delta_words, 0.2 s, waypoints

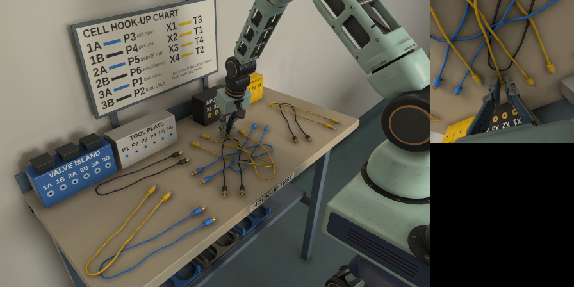R 15 597 982, -16 94 30, -88 0 -48, 13. Base. Camera 620, -2 55 83, 100 4 0

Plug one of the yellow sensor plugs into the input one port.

R down 2 tipaway 0 close 13
